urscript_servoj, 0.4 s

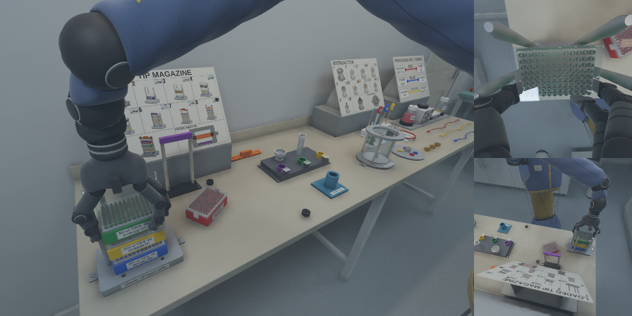R joints 120 -3 -125 83 -58 33 -61, 806 165 157, 1 -1 -100, -53 -85 0, 101, tips 0 -63 176, 15 75 177, -15 45 178. Torso joints 605. Base. Camera 433 357 542, 44 -74 -50, -85 -53 4
servoj([2.0973, -0.0475, -2.1744, 1.4541, -1.0061, 0.5743, -1.0688])
rq_move(86)
set_thumb([0.000, -0.063, 0.176])
set_index([0.015, 0.075, 0.177])
set_middle([-0.015, 0.045, 0.178])
set_torso([0.605])
set_base([0.000, 0.000, 0.0000])

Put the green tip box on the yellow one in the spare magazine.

servoj([2.0997, -0.0478, -2.1751, 1.4550, -1.0081, 0.5732, -1.0685])
rq_move(76)
set_thumb([0.000, -0.067, 0.176])
set_index([0.015, 0.078, 0.176])
set_middle([-0.015, 0.049, 0.178])
set_base([0.000, 0.000, -0.0002])
